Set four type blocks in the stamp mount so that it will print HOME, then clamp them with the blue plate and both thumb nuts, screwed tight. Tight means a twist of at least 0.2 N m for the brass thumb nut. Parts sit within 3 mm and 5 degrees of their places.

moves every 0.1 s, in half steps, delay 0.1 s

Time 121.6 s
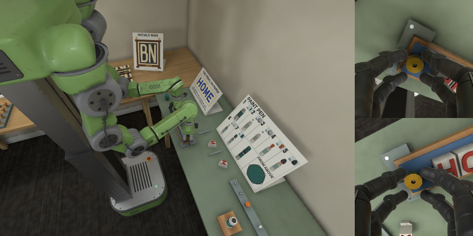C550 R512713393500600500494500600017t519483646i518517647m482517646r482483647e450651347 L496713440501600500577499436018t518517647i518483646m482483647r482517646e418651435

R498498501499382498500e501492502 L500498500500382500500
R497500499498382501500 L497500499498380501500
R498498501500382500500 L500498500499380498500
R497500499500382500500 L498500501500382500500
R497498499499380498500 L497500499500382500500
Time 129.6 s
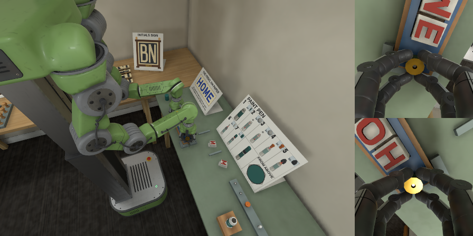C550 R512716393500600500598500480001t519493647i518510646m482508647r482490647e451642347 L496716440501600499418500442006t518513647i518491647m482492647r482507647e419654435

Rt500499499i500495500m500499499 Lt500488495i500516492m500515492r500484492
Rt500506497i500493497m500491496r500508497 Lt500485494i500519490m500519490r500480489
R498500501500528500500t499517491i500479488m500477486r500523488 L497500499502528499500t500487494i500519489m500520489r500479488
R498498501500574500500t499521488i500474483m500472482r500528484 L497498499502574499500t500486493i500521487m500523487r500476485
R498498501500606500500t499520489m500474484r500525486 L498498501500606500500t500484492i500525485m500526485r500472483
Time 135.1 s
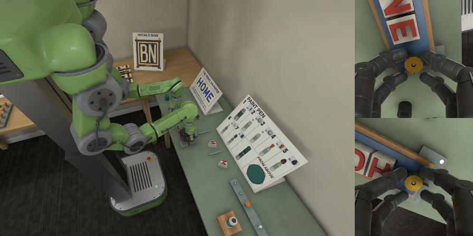C550 R512715393500600500581500442015t518484647i518516647m482516647r482484647e451642347 L496715440501600500402501481016t518516647i518484647m482484647r482516647e419654435

R499502498500456500500t500505500i500494500m500494500r500505500 L497502499500456500500t500495500i500506500m500506500r500494500
Rt500505500i500495500m500494500r500505500 L498500501500488500500t500495500i500506500m500506500r500494500
R498498501t500505500i500494500m500494500r500505500 Lt500495500i500506500m500506500r500494500
Rt500505500i500495500r500505500 Lt500494500i500505500r500495500
Rt500506497i500491496m500491496r500508497 Lt500494497i500509496m500509496r500491496
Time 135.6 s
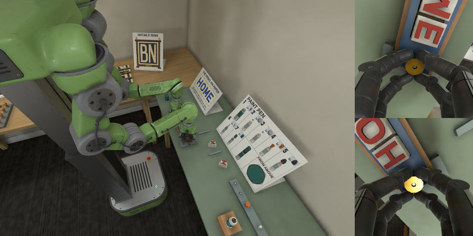C550 R512716393500600500598500480000t518492647i518508647m482507647r482492647e451642348 L496716440500600500418500442001t518509647i518492647m482493647r482508647e419654435

R499500498500508500500t500514493i500480489m500479489r500519490 L497498499500508500500t500486493i500520490m500521489r500480490
R499500498500548500500t500520489i500471483m500471483r500527484 L497500499500550500500t500479488i500530482m500530482r500470482
R497498499500594500500t500520489i500472483m500471482r500528483 L498498501502594499500t500475485i500535476m500535475r500464475
R497498499502614499500t499520488i500474483m500472481r500527483 L498498501502614499500t500479488i500531480m500531479r500467479
R497498499502618499500t499523486i500471480m500468478r500530480 L498498501500618500500t499478487i500533477m500534476r500464476
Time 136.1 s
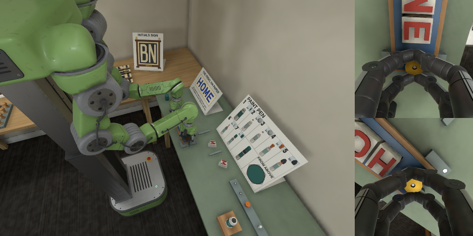C550 R512716393500600500585500447000t519495646i518502645m482503646r482497645e451642348 L496716439500600500403500475000t519503645i518496646m482496646r482506647e419654435

R500498500500618500500t499526484i500468477m500465474r500532477 L498498501500618500500t499476484i500536473m500537472r500461472
R500498500500620500500t499527483i500467476m500463472r500534476 L498498501500618500500m500535474r500463473
R500498500500618500500r500533476 L498498501502618499500i500537473
R500498500500618500500 L498498501502620499500t499477485
R500498500500618500500 L498498501502620499500
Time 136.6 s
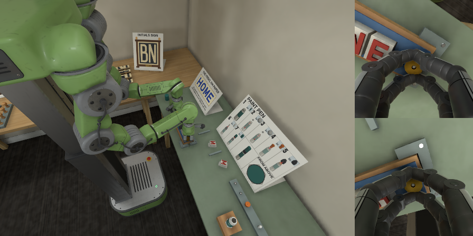C550 R512716393500600500490500400000t519495647i518502645m482504647r482498644e451645347 L496716439501600500434501575000t519502645i518495647m482499645r482505647e419654435

R500498500500618500500t499528482 L498498501500618500500i500538472r500462472
R500498500500620500500 L498498501500618500500
R500498500500618500500 L498500501502618499500
R499498498500618500500r500532477 L498500501502618499500
R499498498500618500500 L498498501502618499500
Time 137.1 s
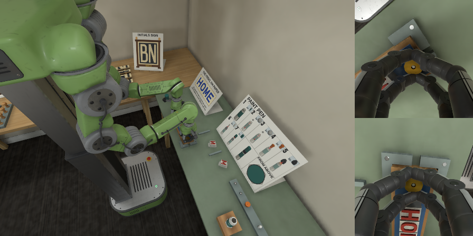C550 R512716393500600500406500465000t519493647i518502645m482506648r482498644e451647347 L496716439501600499539500592000t519502645i518493647m482500645r482505647e419653435

R499500498500618500500m500460470 L498498501502618499500m500533475e500502500
R499500498500620500500e500504500 L498500501502620499500
R499500498500618500500 L496500500502618499500e500500500
R499500498500618500500 L494502501501618502500m500531477r500460471
R499500498500618500500t499521487i500476484m500468479r500522486e503504501 L494502501501618502500t500487492i500529481m500521486r500468480
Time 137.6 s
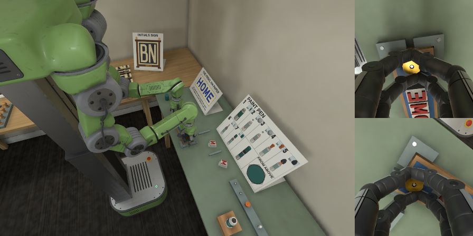C550 R512715393500600501427500569000t519493647i518502644m482508648r482500643e450649347 L497715439501600500600499506000t519500644i518494647m482502643r482509648e419652435

R500500500500604500500t500510495i500492496m500484492r500506498 L494502501500606500500t500498499i500514492m500504497r500483491e497498499
R498496501498522501500t500496499i500511503m500503498r500487504 L492498502500536500500t500512503i500495499m500485503r500501498
R499490503498434501500t500500499i500509503m500502499r500491503e501492502 L497490502500462500500t499507503i500499499m500489503r500498498
R497486499500390500500t500495499i500512503m500506499r500487503e497484499 L498484505500426500500t499511502i500494499m500486503r500504498e500502500
R494484494500382500500t500499500i500505501m500502500r500495501 L499484507500420500500t500504501i500497500m500494502r500502500
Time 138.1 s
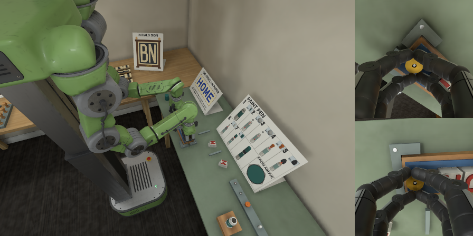C550 R512714393500600500460500592000t519490647i518506645m482509646r482493646e450649347 L496714440501600499590499456000t519508646i518491647m482494645r482510647e419652435

R494490490500384500500t500493500i500508500m500507500r500492500 L497490506500418500500t500508500i500492500m500491501r500508500
R498494488500384500500t500498500i500503500m500503500r500497500 L495494507500418500500t500502500i500497500m500497500r500503500
R502498487500384500500t500493500i500508500m500508500r500493500 L491498508500420500500t500507500i500492500m500493500r500507500
R508500491499384498500t500498500i500503500m500503500r500498500 L488500507500420500500t500502500i500497500m500498500r500502500
R514504492499382498500t500493500i500507500m500507500r500493500 L487504505500420500500t500507500i500492500m500493500r500507500
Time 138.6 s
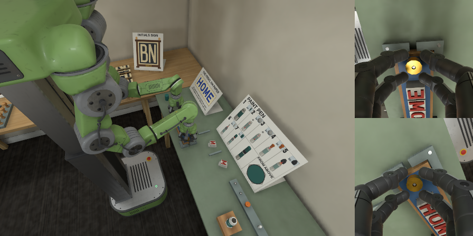C550 R512712391500600501400500505015t519484647i518515646m482515646r482485646e449646346 L495712442501600500595499531015t518516647i518485647m482484646r482516646e418653435

R516508496499382498500t500493500i500507500m500507500r500493500 L485508502498420501500t500507500i500493500m500493500r500507500
R514512504500384500500r500493500 L486514496498420501500t500506500
R510518510500392500500 L491520492500426500500
R505518509499432498500 L494520494500454500500
R499516503t500503500i500497500m500497500r500503500 L498516497500484500500t500497500i500503500m500503500r500497500
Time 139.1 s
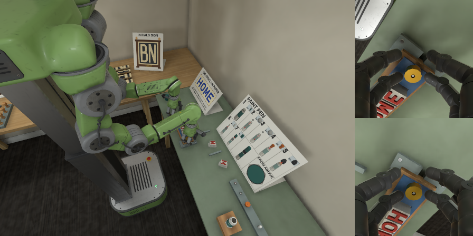C550 R516715391500600500448500415032t519476647i518524646m482524646r482476646e453645348 L492715442501600500549500587032t518524647i518476647m482476646r482524647e415654435

Rt500504499i500495499m500495499r500505499 Lt500496499i500505499m500505499r500495499
Rt500511496i500484495m500484495r500516495 Lt500489497i500516495m500515496r500484495
Rt500519492i500474489m500471488r500527489 Lt500481493i500527489m500526490r500472488
Rt500520492i500473488m500469486r500528488 Lt500481492i500527487m500528488r500469486
R496506500t500517493i500477488m500469485r500529486 L502504499500504500500t500482491i500524487m500530486r500466483
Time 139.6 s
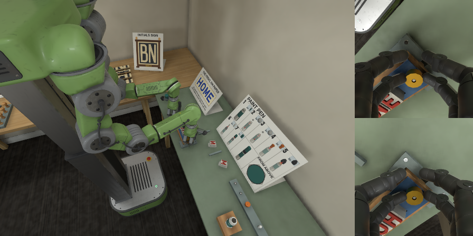C550 R516716391501600500458501409008t519487643i518510642m482517644r482484643e453645348 L491717442501600500542500591008t518513644i518490642m482485643r482519645e414654435

R491508500501506502500t500514494i500482491m500466482r500532484 L500504500500506500500t500485493i500518490m500533483r500466483
R485510497501524502500t499519491i500479489m500462481r500534483 L499504503500524500500t500481491i500520490m500534482r500465482
R482512496499542503500t499520489m500460479 L498506505501542502500t500480489m500535480
R482516496499552503500t499496503i500512507m500502503r500498503 L501506506501552502500t500480489
R481516499499556503500t500493504i500511507m500504503r500496503 L504506507501556502500t500485492i500516491m500533482r500467482
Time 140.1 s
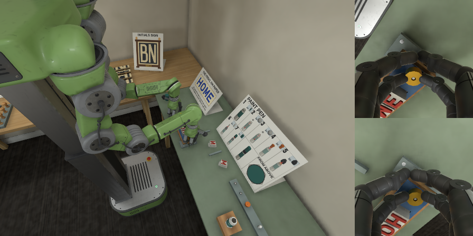C550 R517715390501600501444501417000t518493643i518500639m482514643r482489643e453645348 L493717442501600500556499583000t518507643i518500639m482486644r482515644e415654435

R478520498498558501500t500504499i500498500m500491498r500507498 L506504506500558500500t500488494i500514493m500529486r500470486
R481520495498558501500t500497501i500508502m500504504r500492504 L506502506500558500500t500490496i500512494m500525489r500474488
R485520494498558501500t500497501m500503505 L505504504501556502500t500492497i500509496m500523491r500476491
R487518494498556501500i500509503 L506504503501556502500t500508504i500487506m500498503r500500502
R487518494498556501500 L506504503501558502500
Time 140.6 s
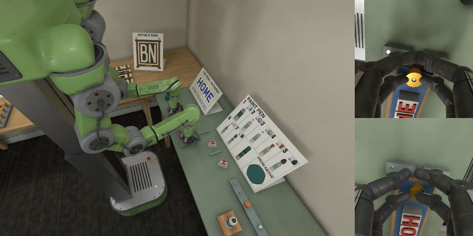C550 R514715390500600501411501455007t518488646i518511645m482510642r482485645e451646347 L494717444501600500589499545000t518507644i518498641m482486645r482515645e417653435

R488520495497556499500r500502500 L505506502501558502500
R491520496496556500500 L507508501501556502500m500501500
R492520498497554502500 L507510501501552502500
R494520497497536502500 L504510500501534502500
Lr500496499
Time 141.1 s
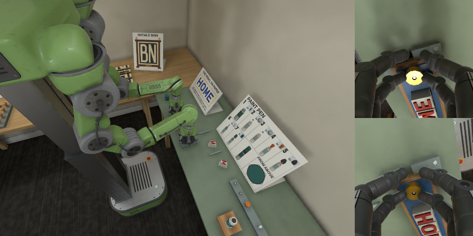C550 R512715389500600502400500503013t518485647i518515646m482513643r482482647e449647345 L496716444501600500600499498013t518515647i518486647m482483647r482519647e419653436

R498520497 L497510499500506500500
hold
hold
hold
hold
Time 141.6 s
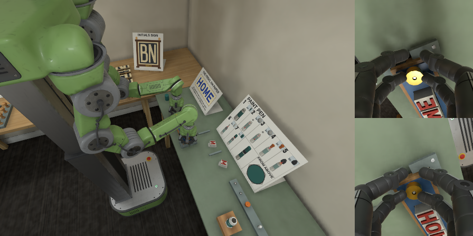C550 R512715389500600502400500508013t518485647i518515646m482512643r482481647e449647345 L496716444502600500600498492013t518515647i518486647m482483646r482519647e419653436

hold
hold
hold
L502510499501516502500
L504510500501532502500
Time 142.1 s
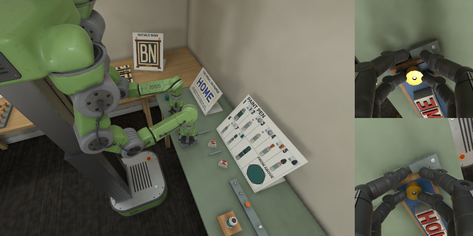C550 R512715389500600502400500508013t518485647i518515646m482512643r482481647e449647345 L496716444502600500600498490013t518515647i518486647m482483646r482519647e419653436

L503510498501540502500
L503510498501540502500
L505510497501540502500
L503510498501538502500
L501510497503524501500m500503500
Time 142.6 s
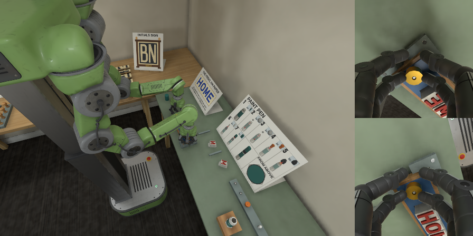C550 R512715389500600502400500508013t518485647i518515646m482513643r482482647e449647345 L498716444501600499591499458013t518515647i518486647m482482646r482519647e421652436

hold
hold
L498510501500504500500
hold
hold
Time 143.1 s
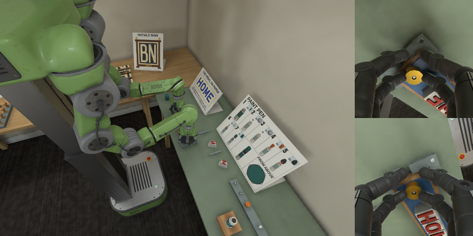C550 R512715389500600502400500508013t518485647i518515646m482515644r482482647e449647345 L498716443501600499588498452013t518515647i518486647m482483646r482519647e421652436

Rm500498501
R498510497497502499500 Lr500496500
R498508497r500503500
hold
hold
